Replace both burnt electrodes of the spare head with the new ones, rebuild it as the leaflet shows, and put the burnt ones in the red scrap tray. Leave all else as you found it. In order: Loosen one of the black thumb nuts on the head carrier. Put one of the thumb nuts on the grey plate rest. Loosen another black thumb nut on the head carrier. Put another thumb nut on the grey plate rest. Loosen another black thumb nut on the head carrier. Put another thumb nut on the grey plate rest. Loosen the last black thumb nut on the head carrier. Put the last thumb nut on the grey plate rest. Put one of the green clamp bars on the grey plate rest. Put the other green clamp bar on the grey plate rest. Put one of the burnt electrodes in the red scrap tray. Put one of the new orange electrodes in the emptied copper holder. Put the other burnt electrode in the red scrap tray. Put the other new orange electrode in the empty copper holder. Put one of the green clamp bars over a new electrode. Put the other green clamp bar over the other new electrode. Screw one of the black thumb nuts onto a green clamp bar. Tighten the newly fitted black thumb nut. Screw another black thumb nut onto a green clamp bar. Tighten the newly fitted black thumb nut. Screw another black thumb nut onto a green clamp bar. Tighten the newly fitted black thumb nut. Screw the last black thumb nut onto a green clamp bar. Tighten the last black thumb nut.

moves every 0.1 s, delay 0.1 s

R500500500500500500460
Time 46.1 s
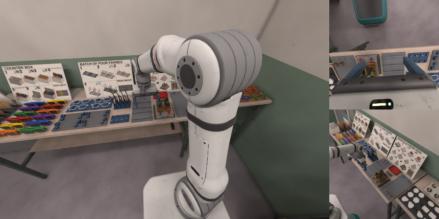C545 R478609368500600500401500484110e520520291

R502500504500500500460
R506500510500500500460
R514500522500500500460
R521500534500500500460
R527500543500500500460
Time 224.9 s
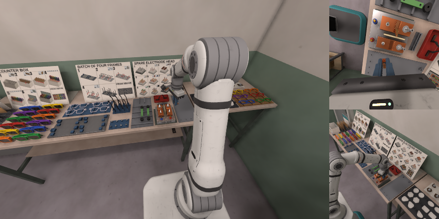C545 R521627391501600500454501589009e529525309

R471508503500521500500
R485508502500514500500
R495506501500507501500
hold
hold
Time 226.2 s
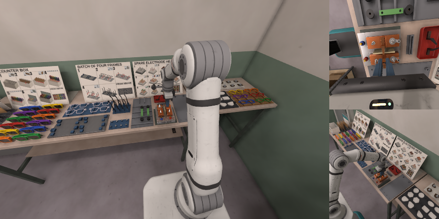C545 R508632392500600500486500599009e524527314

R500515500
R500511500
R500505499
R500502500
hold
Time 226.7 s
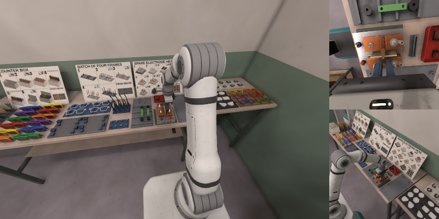C545 R508640392500600500486500599009e523529317

hold
hold
R500501500500500500510
hold
hold
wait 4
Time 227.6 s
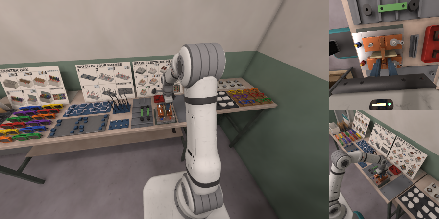C545 R508640392500600500486500599019e523529317

hold
R500491500
R500482500
R500473500
R499471500500499500507
R492477499500491500500
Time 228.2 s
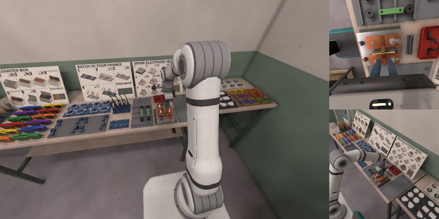C545 R508632393500600500486500599019e524527314

R482487498500481500500
R468494498500470500500
R456497498500462500500
R449501497500457500500
R449506497500454500500
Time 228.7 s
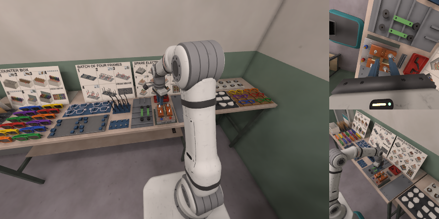C545 R493626392500600500440500580026e519527312

R456516497500452500500
R465525498500452501500
R476532499500455501500
R486534499500461501500
R493528499500472500500
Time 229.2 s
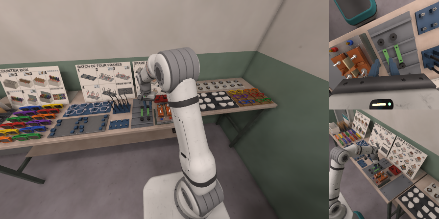C545 R473638392500600500400500508026e509532318

R498518499500484500500
R500508500500493500500
hold
R500499500
hold
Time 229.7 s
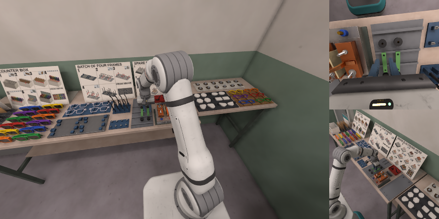C545 R472645392500600500401500486026e507535321

hold
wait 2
R500508500
R500516500
R500519500500499500500
R500517500
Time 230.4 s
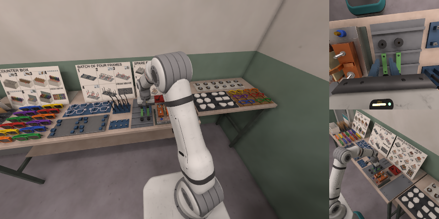C545 R472648392500600500401500486026e506536322

R500511500
hold
hold
R500499499500500500483
hold
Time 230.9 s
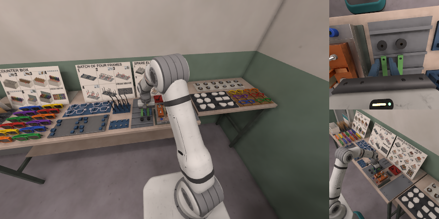C545 R472653392500600500401500486026e505538325

R500500500
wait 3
R500500500500500500495
hold
hold
R501490500
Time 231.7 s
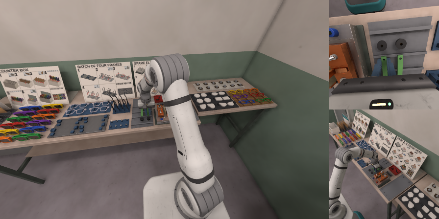C545 R472653392500600500401500486014e505538324

R501479500
R503466499
R506457499
R515454500
R525457499
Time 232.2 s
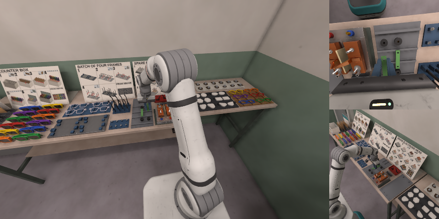C545 R474637391500600500401500485014e508533319

R537469497
R546482496
R551493495
R552500495
R548507496
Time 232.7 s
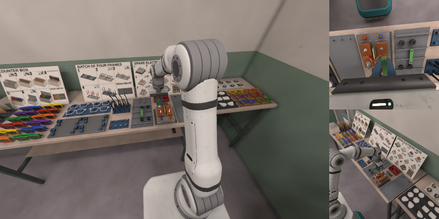C545 R496626389500600500401500486014e519526310

R540513497
R525515498
R511513499
R503507499
hold
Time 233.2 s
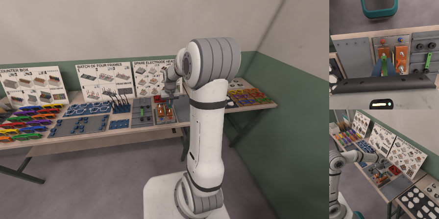C545 R511632388500600500401500486014e525525309

R500500500
hold
hold
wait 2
R500503500
R500506500
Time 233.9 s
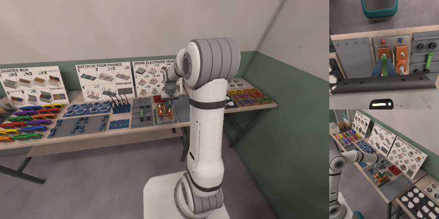C545 R511632388500600500401500486014e525525309

R500507500
R500507500
hold
hold
hold
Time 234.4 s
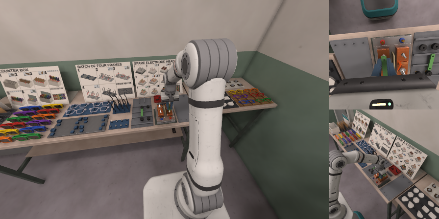C545 R511636388500600500401500486014e525526311

R500506500
R500511500
R500511500
R500507500
hold
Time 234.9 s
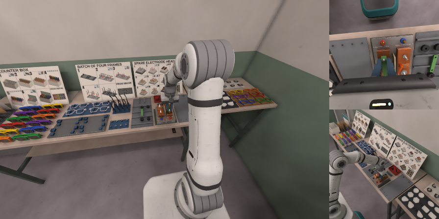C545 R511639388500600500401500486014e525527312

hold
hold
R500500500500500500514
R500500500500500500510
hold
